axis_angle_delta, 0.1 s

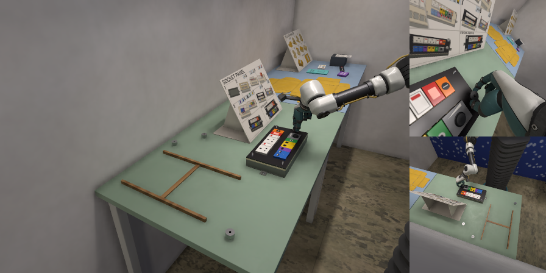R 244 -638 65, 0 0 -100, -22 -97 0, 8, tips 17 31 124, 23 63 125, 6 45 63, -10 43 56, -22 42 51. Base. Camera 667 355 599, -2 -87 -48, -100 5 -4

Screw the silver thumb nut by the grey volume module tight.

position: 0.4 -0.1 0.0; rotation: 0.03 -0.01 -1.00 2.5; gripper: 0.0; thumb: 0.9 2.8 -1.2; index: -0.2 -2.9 -1.4; middle: 0.0 0.0 0.0; ring: 0.0 0.0 0.0; little: 0.0 0.0 0.0
base: 0.0 0.0 0.0
